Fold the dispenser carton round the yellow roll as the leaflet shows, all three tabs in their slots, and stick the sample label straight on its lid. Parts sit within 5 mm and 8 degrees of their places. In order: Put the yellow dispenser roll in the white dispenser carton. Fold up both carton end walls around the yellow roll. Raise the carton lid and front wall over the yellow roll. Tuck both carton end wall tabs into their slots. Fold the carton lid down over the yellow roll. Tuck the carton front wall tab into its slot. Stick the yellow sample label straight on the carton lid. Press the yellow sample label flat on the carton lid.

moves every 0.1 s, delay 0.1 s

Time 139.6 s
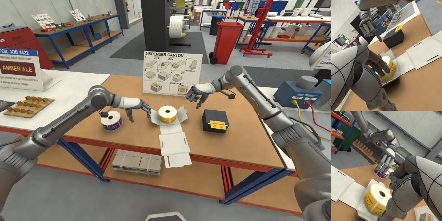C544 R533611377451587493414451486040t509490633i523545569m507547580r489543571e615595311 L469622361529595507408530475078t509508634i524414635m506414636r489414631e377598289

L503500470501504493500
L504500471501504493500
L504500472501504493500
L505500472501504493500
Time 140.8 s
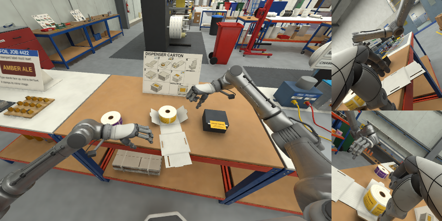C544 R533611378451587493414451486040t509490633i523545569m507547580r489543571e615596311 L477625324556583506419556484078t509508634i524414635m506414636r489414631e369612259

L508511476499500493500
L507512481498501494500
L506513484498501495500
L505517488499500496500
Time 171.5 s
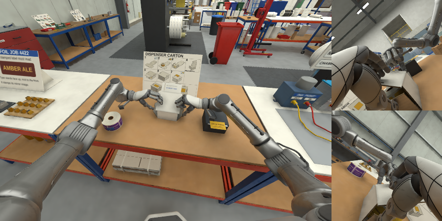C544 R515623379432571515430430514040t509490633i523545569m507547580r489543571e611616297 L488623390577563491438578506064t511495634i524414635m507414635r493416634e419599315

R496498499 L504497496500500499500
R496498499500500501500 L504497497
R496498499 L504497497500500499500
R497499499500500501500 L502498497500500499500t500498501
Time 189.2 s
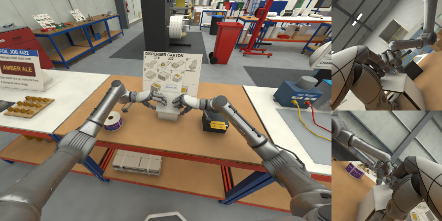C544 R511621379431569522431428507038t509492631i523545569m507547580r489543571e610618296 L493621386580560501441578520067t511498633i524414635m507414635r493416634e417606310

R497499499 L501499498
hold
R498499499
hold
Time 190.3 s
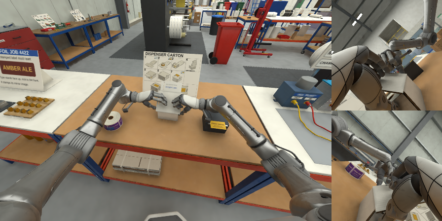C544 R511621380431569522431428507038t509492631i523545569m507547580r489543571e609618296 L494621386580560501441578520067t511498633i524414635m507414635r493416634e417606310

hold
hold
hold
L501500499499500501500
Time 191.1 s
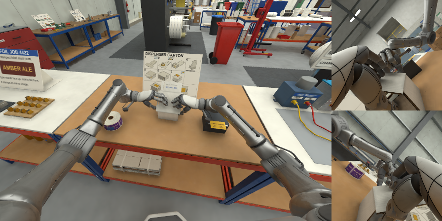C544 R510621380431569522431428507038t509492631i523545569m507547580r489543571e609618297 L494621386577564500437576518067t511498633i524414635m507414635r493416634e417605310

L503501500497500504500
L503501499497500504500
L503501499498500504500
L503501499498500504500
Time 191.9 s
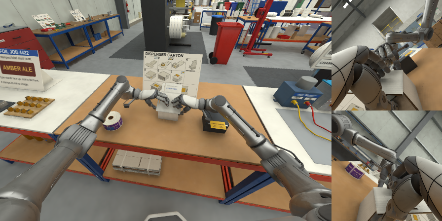C544 R510621380431569522431428507038t509492631i523545569m507547580r489543571e609618297 L496623387569573495428569513067t511497633i524414635m507414635r493416634e418601313

L502502499498500504500
L502501499498500503500
hold
hold
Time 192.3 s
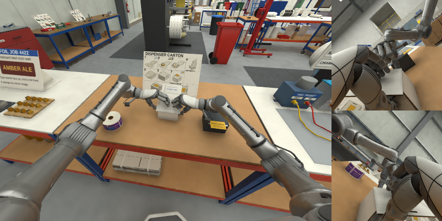C544 R510621380431569522431428507038t509492631i523545569m507547580r489543571e609618297 L496623387565576493425565512067t511497633i524414635m507414635r494416634e418600314

Li500507500m500508500r496504499
Li501508500m500507501r496512498
Li501508500m500507501
Li500508500m500508500r498508499
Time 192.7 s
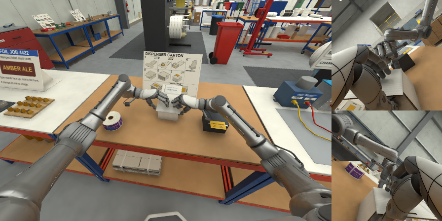C544 R510621380431569522431428507038t509492631i523545569m507547580r489543571e609618297 L496623387565576493425565512061t511498633i525420636m507421636r490422633e418600314

Lt500498500i500507500r499502500
Lt500498500r498501500
Lt499498500i500502500r498502500
hold
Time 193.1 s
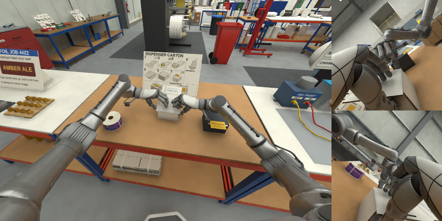C544 R510621380431569522431428507038t509492631i523545569m507547580r489543571e609618297 L496623387565576493425565512053t511497633i525428636m507428635r489425633e418600314

hold
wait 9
L501501498
L502501498
hold
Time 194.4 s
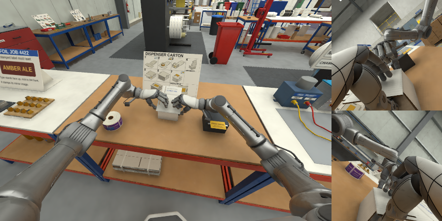C544 R510621380431569522431428507038t509492631i523545569m507547580r489543571e609618297 L496623387565576493425565512053t511497634i525428636m507428635r487425633e418600314

L502501498
L503501498
hold
L503501498
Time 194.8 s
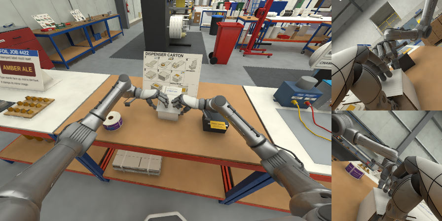C544 R510621380431569522431428507038t509492631i523545569m507547580r489543571e609618297 L497623387565576494425565512053t511497634i525428636m507428635r487426633e418600314

hold
L503502498
Le503497502
hold
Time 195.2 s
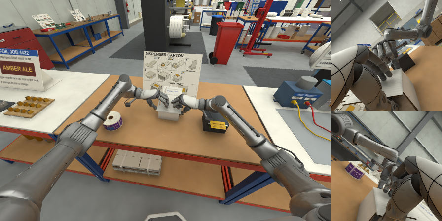C544 R510621380431569522431428507038t509492631i523545569m507547580r489543571e609618297 L497624387565576494425565512052t511497634i525428636m507428635r487426633e419600314

hold
hold
L502501498499500498500
R500499499
L502502498499500497500r500502500
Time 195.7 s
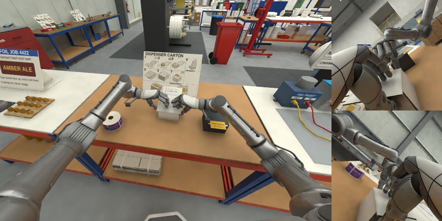C544 R510621380431569522431428507038t509492631i523545569m507547580r489543571e609618297 L497624387565576494425565511052t511497634i525428636m507428635r487426633e418600314

R500499499 Lr499504499
R500499499 L502502498499500497500r499506498
R500499499 L501502498499500497500r499508498
R501500499 L501502498499500497500
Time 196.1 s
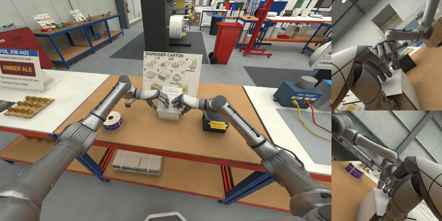C544 R511621380431569522431428507039t509491631i523545569m507547580r489543571e609618297 L497624387567574493427567511052t511497634i525428636m507428635r486427632e419600314

L501502498500500497500r499504499
hold
hold
R500499499 L502502499498500500500
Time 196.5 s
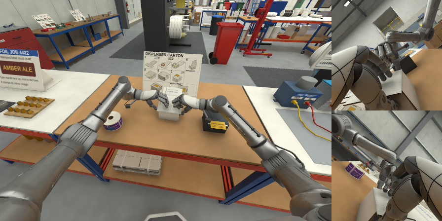C544 R511621380431569522431428507038t509492631i523545569m507547580r489543571e609618296 L497624387569572493429569511052t511497634i525428636m507428635r485431631e419601314

R501499499 L503501500496500501500
L503501500496500502500
R501499498 L502501500497500502500
R501499498 L501501500497500502500
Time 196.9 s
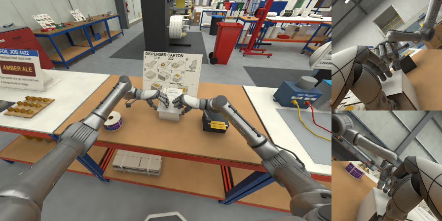C544 R512621380431569522431428507038t509492631i523545569m507547580r489543571e609618296 L498624387568573490427568509052t511496634i525428636m507428635r485432631e420600315

R501499498 L501501500496500503500
R501499499t500502500 L501501500496500503500
R501499499 L500500500497500502500
L500500499
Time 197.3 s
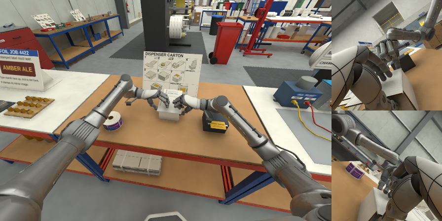C544 R512621379431569522431428507037t509493632i523545569m507547580r489543571e610618296 L498624387564575487425565506052t511496634i525428636m507428635r485432631e421597316

Rt501502500
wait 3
R500499499
L499500499
R501499499t501503500
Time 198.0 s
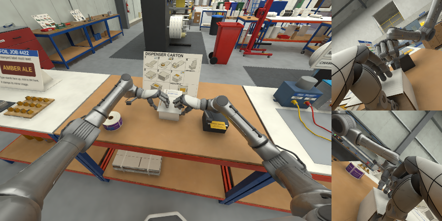C544 R512621379431569522431428507036t510494631i523545569m507547580r489543571e610618296 L498624387564576486424565505052t511496634i525428636m507428635r485432631e421597317

R501499499 L499500499
hold
R500499498
hold
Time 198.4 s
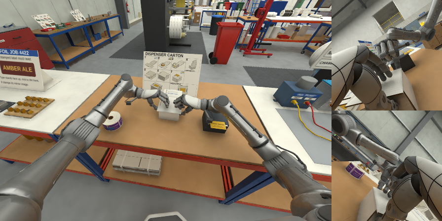C544 R513621379431569522431428507034t510496631i523545569m507547580r489543571e610618295 L497624387564576486424565505052t511496634i525428636m507428635r485431631e421597317

L499499499
hold
Rt500501499
hold
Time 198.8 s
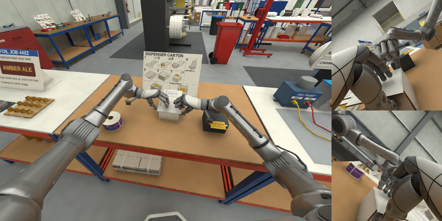C544 R513621379431569522431428507033t510497631i523545569m507547580r489543571e610618295 L497624387564576486424565505052t511496634i525428636m507428635r485431631e421597317

Rt500502499
hold
Rt501502500
R500499499t501502500
Rt501503499
R500499499 L499499499
R500499499
R501499499t501502500 L498499499
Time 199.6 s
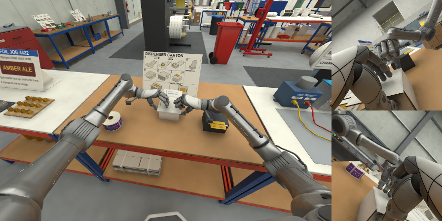C544 R513621379431569522431428507030t511500629i523545569m507547580r489543571e610618295 L497624388564576486424565505052t511496634i525428636m507428635r485431631e421597317

Rt501502499
Rt501503499
R499499498
hold
Rt501502499
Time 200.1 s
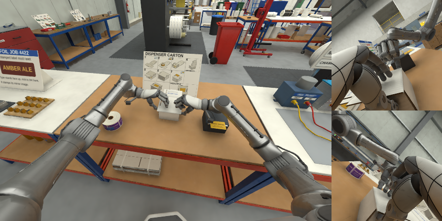C544 R514621379431569522431428507028t511502627i523545569m507547580r489543571e611618295 L497624388564576486424565505052t511496634i525428636m507428635r485431631e421597317

hold
Lr503506500
Lr503508499
Rt500502500
Lr501505498
Lt501499500
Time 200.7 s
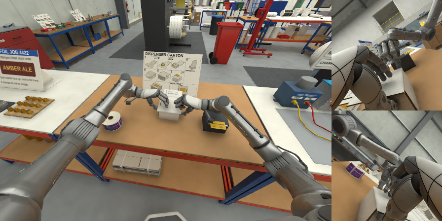C544 R514621379431569522431428507028t511502626i523545569m507547580r489543571e611618295 L497624388564575486424565505052t511497634i525428636m507428635r488434631e421597317

Lt501499500r500503499
Lt502499500
hold
hold
hold
R499499499
L500500498
hold
hold
R498499499
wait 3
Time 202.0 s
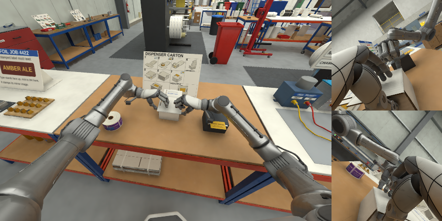C544 R514622379431569522431428507028t511502626i523545569m507547580r489543571e610618295 L497624388564576486424565505052t511496633i525428636m507428635r488435631e421597317

L501500498
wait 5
L500501498499500499500
hold
L500501498499500499500
hold
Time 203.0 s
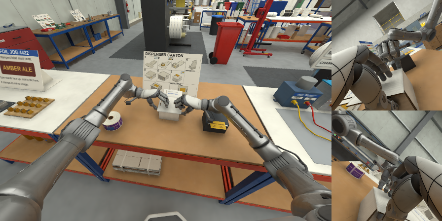C544 R514622379431569522431428507028t511502626i523545569m507547580r489543571e611618295 L497624388565575486425566505052t511497633i525428636m507428635r488435631e421597317

L500501498499500499500
hold
L501501498500500499500
L501501498500500499500
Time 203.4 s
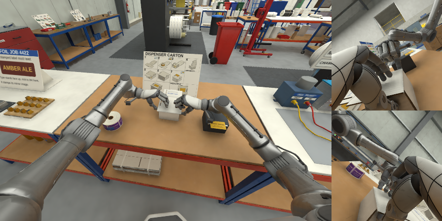C544 R514622379431569522431428507028t511502626i523545569m507547580r489543571e610618295 L497624388566574485426567504052t511496633i525428636m507428635r488435631e422597317

L501500498499500499500
R499499500 L500500498
L500500498
hold
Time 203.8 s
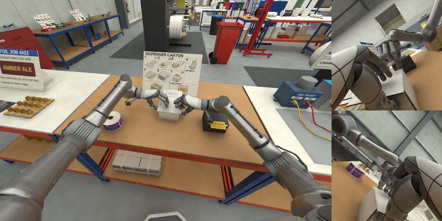C544 R514622379431569522431428507028t511502626i523545569m507547580r489543571e610618295 L497624388566573485426567504052t511496633i525428636m507428635r488435631e422597317

hold
L501501498
R499500499 L501502498
L500503498
R499500499 L500503498
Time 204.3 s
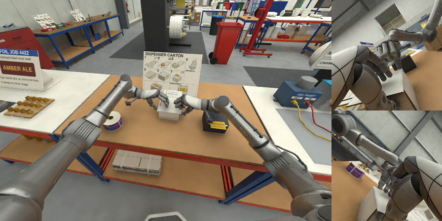C544 R514622379431569522431428507028t511502626i523545569m507547580r489543571e610618295 L497624388566573485426567504052t511496633i525428636m507428635r488435631e422597317

R499501499 L501504498
hold
R499501499 L500503498
R499501499 L500504498
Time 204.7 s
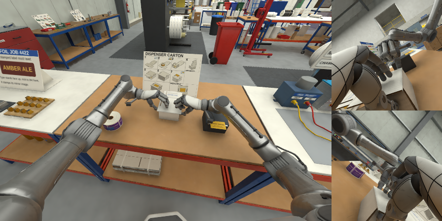C544 R514622379431569522431428507027t512503626i523545569m507547580r489543571e610618295 L497625388566573485426567504051t511496633i525428636m507428635r488435631e423597317

R499501499 L500504498
R498501499t500501500 L500503498
L500502498
hold
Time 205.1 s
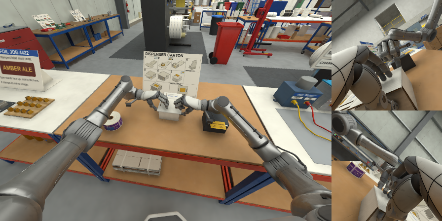C544 R514623379431569522431428507027t512503626i523545569m507547580r489543571e610618295 L497626388566573485426568504051t511496633i525428636m507428635r488435631e423597317

hold
R503499498
R507499497
R511498497499500500500
R512496498
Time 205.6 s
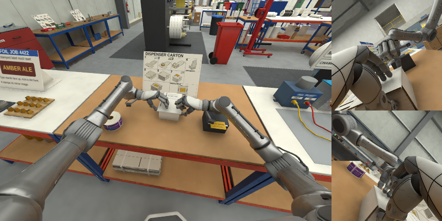C544 R516623378431569522431428507026t512504626i523545569m507547580r489543571e611618294 L497626388566573485426568504051t511496633i525428636m507428635r488435631e423597317

R511493500498499498500
R509489503498498497500
R506486505498498497500
R505485506498499498500
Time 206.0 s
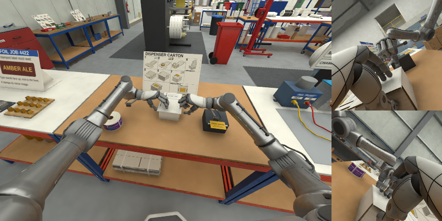C544 R520620379432571519429430508026t512504626i523545569m507547580r489543571e614616295 L497626388566573485426568504051t511496633i525428636m507428635r488435631e423597317

R503486505498499498500
R501488504
R500493502499499499500
hold
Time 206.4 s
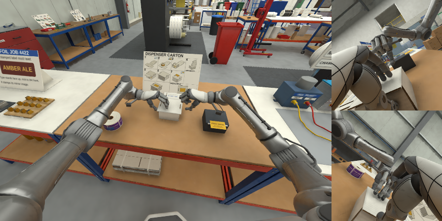C544 R522615381434573516427432509026t512504626i523545569m507547580r489543571e615611299 L497626388567573485426568504051t511496633i525428636m507428635r488435631e423597317

R500499499500500500500
hold
R500499500t503513497i501497514
R499499503t503517496i498510547
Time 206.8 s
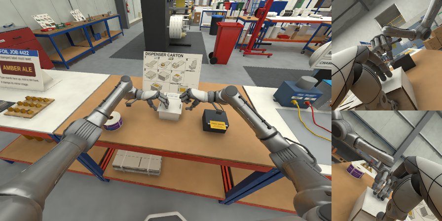C544 R522615381434573516427432509026t512504626i523545569m507547580r489543571e615611299 L497626388567573485426568504051t511496633i525428636m507428635r488435631e423597317

R499498507499500499500t503515496i496520552
R500498513499500498500t501508498i495521537
R500499517499500497500t501506500i497510513
R498499518499500497500t501506500i500499502
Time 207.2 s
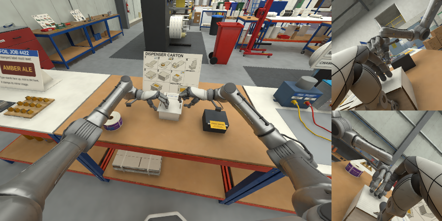C544 R522614386435575515426434510017t515521622i519561623m507547580r489543571e613609302 L497626388566573485426568504051t511496633i525428636m507428635r488435631e423597317

R497499517498501497500t501506500i500496500
R498498516498501496500t501506500i500495500e491488518
R498498517499500496500t501505500i500496500
R498498517499500497500t501505500
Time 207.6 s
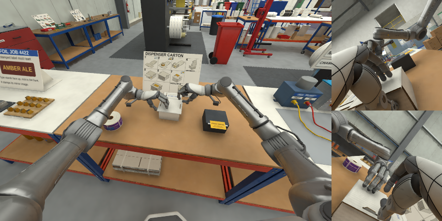C544 R521614394439578513423438511008t516528622i519558624m507547580r489543571e609605309 L497626388567573485426568504051t511496633i525428636m507428635r488435631e423597317

R498499517499501497500t501505500
R498498516499501497500t501505500i500499500
R497498516499501497500t501505500
R497499516499500497500t501505500
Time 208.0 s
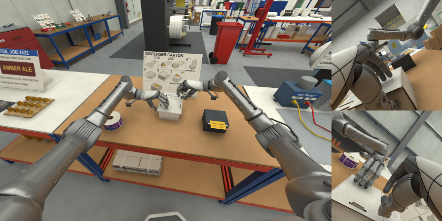C544 R521614401442581511420441513001t517534622i520556624m507547580r489543571e605601315 L497626388567573485426568504051t511496633i525428636m507428635r488435631e423597317

R497499517499500497500t501505500
R496499517498500497500t501505500
R496500517498501496500t501505500
R496501516499501496500t501505500
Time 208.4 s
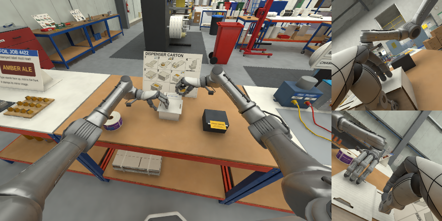C544 R519614409445583509418444514000t518540622i520556624m507547580r489543571e598597321 L497626388567573485426568504051t511496633i525428636m507428635r488435631e423597316

R496501515499500497500t501505500
R496502514499500497500t500502499i500497498
R497503513499500497500t501508497i502491495m500500498r500500498
R497503510499500497500t502515493i504484490m500500496r500500497
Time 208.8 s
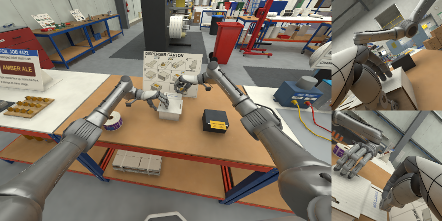C544 R518616415449586507416448515000t518543623i520556624m507547580r489543571e591592327 L497626388567573485426568504051t511496633i525428636m507428635r488435631e423597316

R497501507499501498500t502520490i504481487r500500497
Rt502519491m500500497r500500497
R499499500t502519491m500500497r500500497
Rt502519491m500500497r500500497
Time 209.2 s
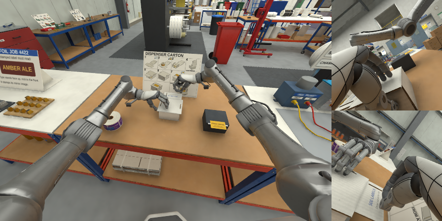C544 R517617418451587506415450517000t519544621i520554623m507547575r489543567e587589330 L497626388567573485427568504051t511496633i525428636m507428635r488435631e423598316

Rt502518491m500500497r500500497
Rt501514494i503485491
Rt502518495i500498500m500498504r500500499
Rt505536492i498535511m498505535r500496515
Rt509551486i500575500m496547562r497517553
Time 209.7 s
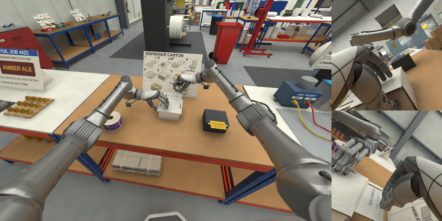C544 R517617418451587506415450517000t519547622i519558625m507546575r489543564e587589330 L497626388567573485427568504051t511496633i525428636m507428635r488435631e423598316

Rt509547484i504585483m499608540r493571563
Rt506529485i507563472m501614503r492609530
Rt502510494i505530479m499573477r494598488
Rt501506494i505506495m500515490r499541483
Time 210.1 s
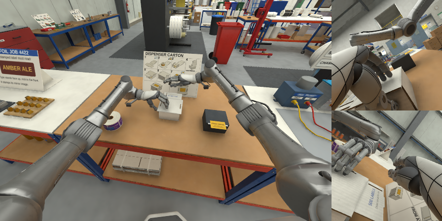C544 R517617418451587506415450517036t529599607i525649611m505653622r482627627e587589330 L497626388567573485427568504051t511496633i525428636m507428635r488435631e423598316

Rt500499500i499488512m499491507r500509493
Rt498488499i492455528m498453521r501479513
Rt495468494i491424528m500407500r504426512
Rt494453484i495422515m502402461r507399477
